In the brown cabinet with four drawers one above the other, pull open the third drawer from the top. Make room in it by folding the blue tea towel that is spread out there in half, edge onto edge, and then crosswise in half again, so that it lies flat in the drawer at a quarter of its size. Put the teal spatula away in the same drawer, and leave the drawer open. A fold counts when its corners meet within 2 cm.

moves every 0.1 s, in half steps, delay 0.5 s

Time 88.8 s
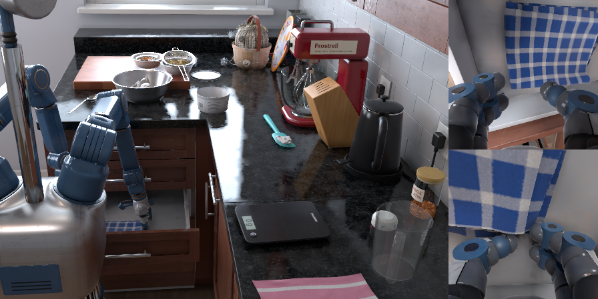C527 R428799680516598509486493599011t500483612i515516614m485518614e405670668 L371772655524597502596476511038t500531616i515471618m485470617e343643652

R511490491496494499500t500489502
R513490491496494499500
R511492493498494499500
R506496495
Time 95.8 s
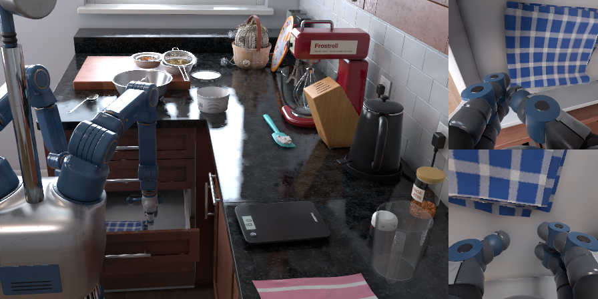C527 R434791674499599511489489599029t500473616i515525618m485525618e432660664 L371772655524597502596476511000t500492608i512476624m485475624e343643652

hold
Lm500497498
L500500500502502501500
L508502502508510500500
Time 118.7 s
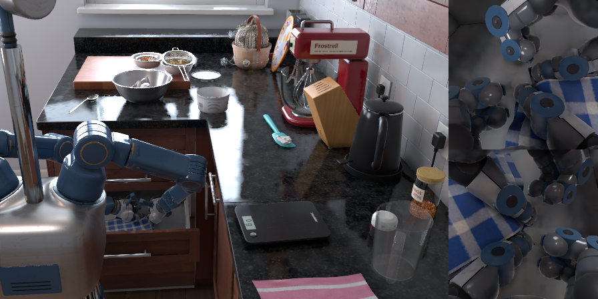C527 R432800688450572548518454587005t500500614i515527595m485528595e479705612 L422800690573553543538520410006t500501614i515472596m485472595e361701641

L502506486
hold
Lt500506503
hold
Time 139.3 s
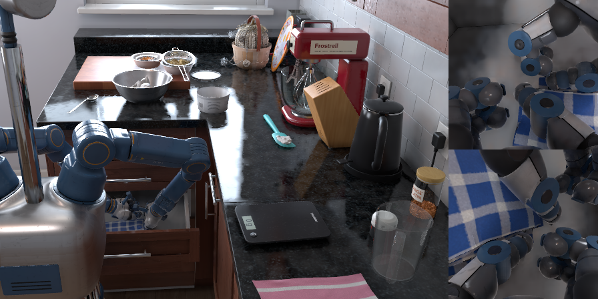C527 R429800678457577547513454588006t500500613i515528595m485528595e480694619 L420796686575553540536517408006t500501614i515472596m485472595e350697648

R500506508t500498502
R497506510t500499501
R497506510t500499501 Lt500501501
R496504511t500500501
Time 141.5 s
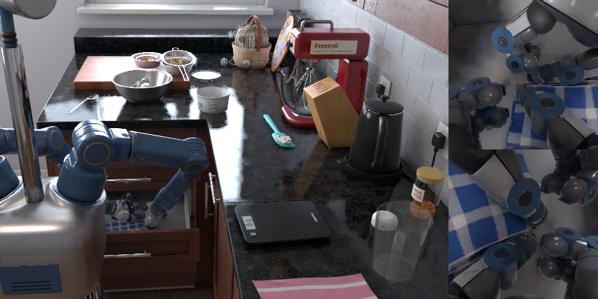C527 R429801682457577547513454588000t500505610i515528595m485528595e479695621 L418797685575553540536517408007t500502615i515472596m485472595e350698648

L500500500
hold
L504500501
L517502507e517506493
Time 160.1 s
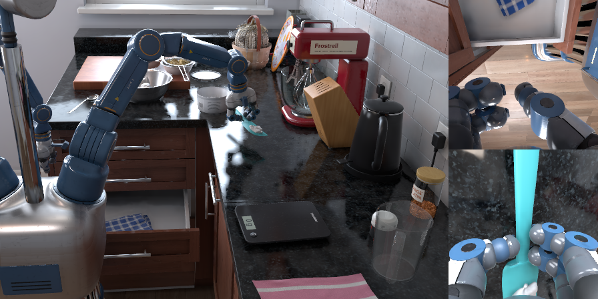C527 R519678668517597518591478536009t500485606i515516610m485516610e442608631 L344728655500600500511500401007t500502615i515472596m485472595e323604628

R403488483500482500500e428476467
R403488483500482500500e424480468
R403488483500482500500
R403488483498482499500
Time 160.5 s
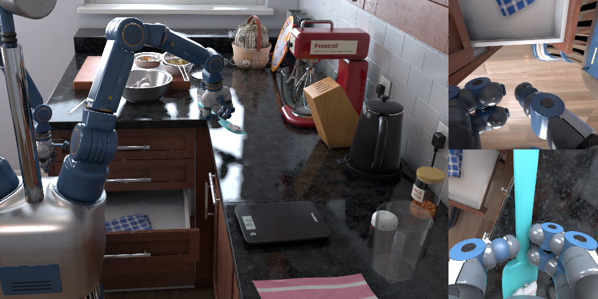C527 R497677665513597520584478549008t500485606i515515611m485516610e431595617 L344728655500600500511500401007t500502615i515472596m485472595e323604628

R405496483497480501500
R407510484499480502500t500505498i500493495m500494496
R421538486500482500500
R438564489500484500500
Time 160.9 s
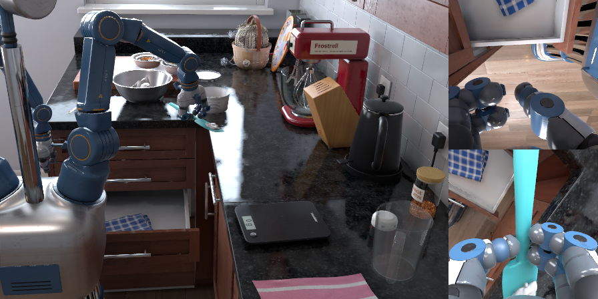C527 R475675661510597522576478561008t500485606i515515611m485516610e416589609 L344728655500600500511500401007t500502615i515472596m485472595e323604628

R462582495499488502500
R484592499499492502500
R496590501
R502582501500496500500
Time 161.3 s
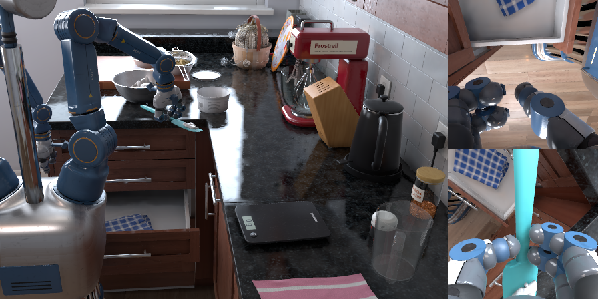C527 R454677658507597523566478572008t500485606i515515611m485516610e399588602 L344728655500600500511500401007t500502615i515472596m485472595e323604628

R502574501
R502564501502498501500
R504556501502498501500
R501554503
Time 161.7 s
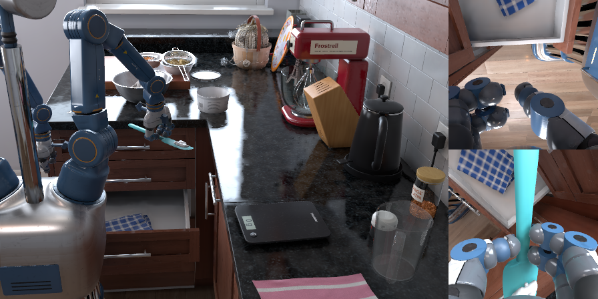C527 R447696657504597523560479577008t500485607i515516611m485516610e406588604 L344728655500600500511500401007t500502615i515472596m485472595e323604628

R501554503500498500500
R502554501500496500500
R501554498
R501558498500498500500
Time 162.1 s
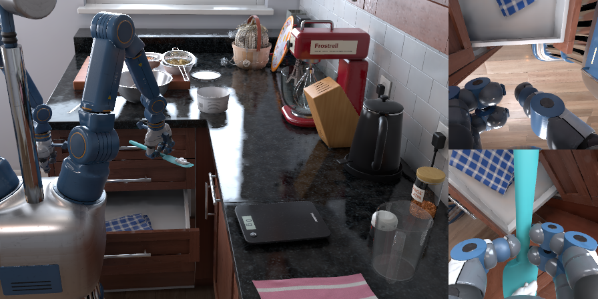C527 R447712658504597523558479578008t500485607i515516611m485516610e423591612 L344728655500600500511500401007t500502615i515472596m485472595e323604628

R502570501500496500500e570558538
R501584503502496501500e572574545
R501590503502496501500i500492493
R499590502
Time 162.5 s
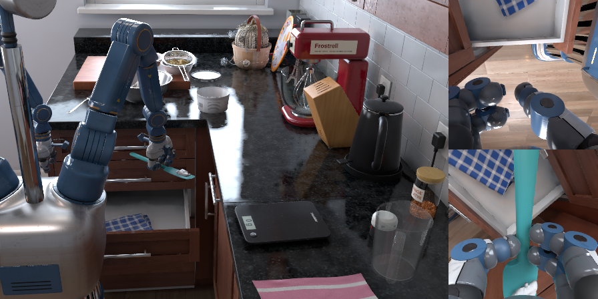C527 R448724658504597523557479580008t500485607i515516611m485516610e435598619 L344728655500600500511500401007t500502615i515472596m485472595e323604628

R500574500501498503500
R500554500
R501528498500498500500
hold
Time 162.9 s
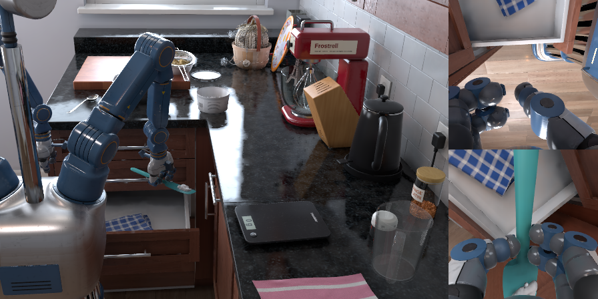C527 R448741658504597523555479581008t500485607i515516611m485516610e450610628 L344728655500600500511500401007t500502615i515472596m485472595e323604628

hold
R500498500
hold
hold
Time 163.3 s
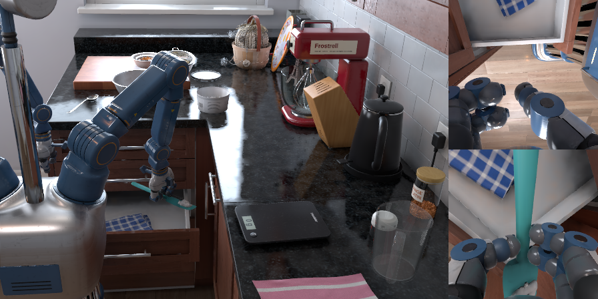C527 R448756659502597523554479582008t500485607i515516611m485516610e460627635 L344728655500600500511500401007t500502615i515472596m485472595e323604628

R486522506
R469544513500502500500
R461554517
R461554517500502500500
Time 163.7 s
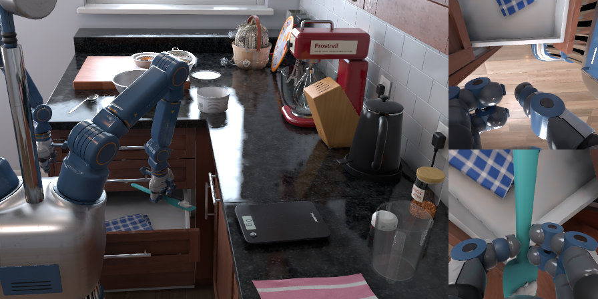C527 R448756659502597523553479582008t500485607i515516611m485516610e460628636 L344728655500600500511500401007t500502615i515472596m485472595e323604628

R461554517
R461556517501502498500
R461556517500504500500e484566533
R466554521502506501500
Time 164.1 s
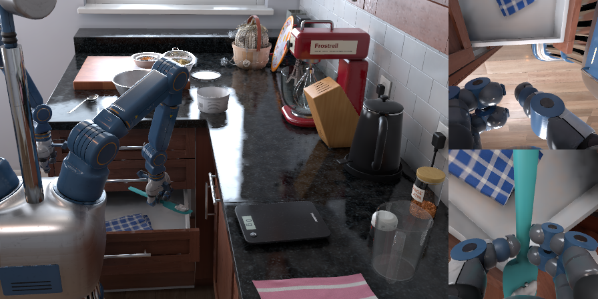C527 R444763661503597523554479582008t500485607i515516611m485516610e459633640 L344728655500600500511500401007t500502615i515472596m485472595e323604628

R485548527502512501500
R503544532500520500500
R516538536500524500500
R523532534500528500500
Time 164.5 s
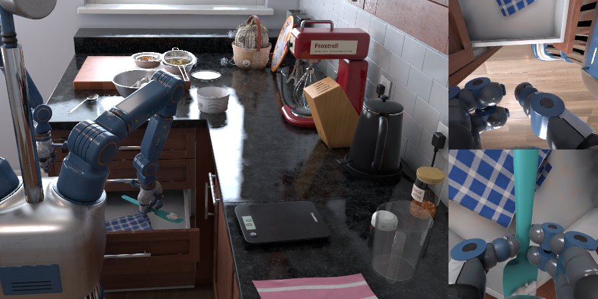C527 R435775665503597523555479581008t500485607i515516611m485516610e456646650 L344728655500600500511500401007t500502615i515472596m485472595e323604628

R528520525500532500500
R531510514500534500500
R532506506500534500500
R531504501501534498500
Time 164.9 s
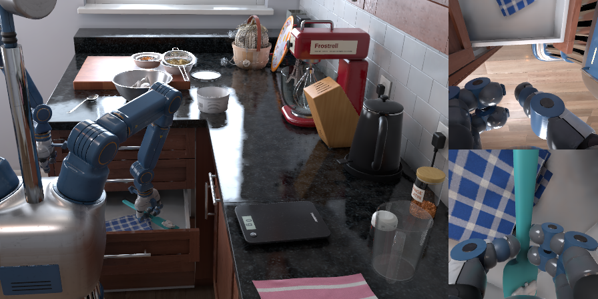C527 R433786671506597523564479574008t500485607i515516611m485516610e453658655 L344728655500600500511500401007t500502615i515472596m485472595e323604628

R531502501501534498500
R531502501500534500500
R529504501500534500500
R527504500500530500500
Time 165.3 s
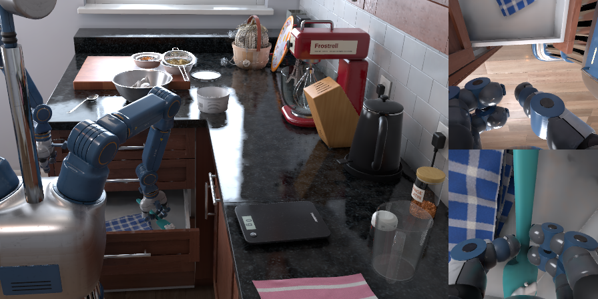C527 R440790676511597520580479556008t500485607i515516611m485516610e452663656 L344728655500600500511500401007t500502615i515472596m485472595e323604628

R521512500500522500500e513516493
R515522500501514498500e510526495
R506528500e499528502
R500528500500502500500
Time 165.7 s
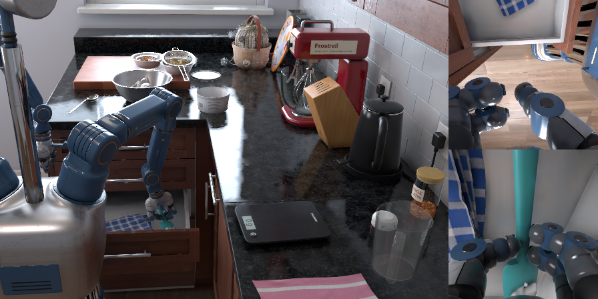C527 R447791677516597517592479533008t500485607i515516611m485516610e453663655 L344728655500600500511500401007t500502615i515472596m485472595e323604628

R497524501
R499522497
R501510498
Rt500503498i500498500
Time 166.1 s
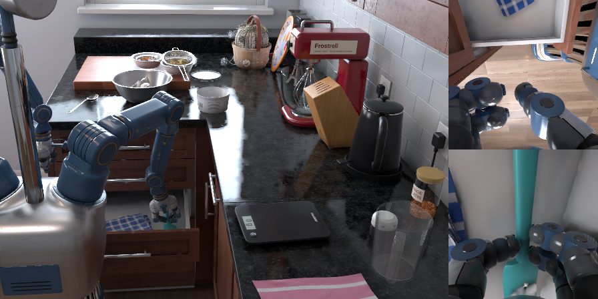C527 R451795676519597514596478519008t500485607i515516611m485516610e454667654 L344728655500600500511500401007t500502615i515472596m485472595e323604628

Ri500500501m500494496
R501504498
hold
hold
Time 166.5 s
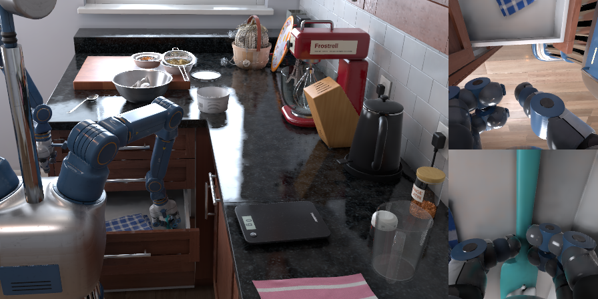C527 R451800677519597514596478519005t500486607i515511606m485516610e454672655 L344728655500600500511500401007t500502615i515472596m485472595e323604628

hold
Rt500502499m500496498
Rt500501500m500499500
Rt500499500i500501500m500501500
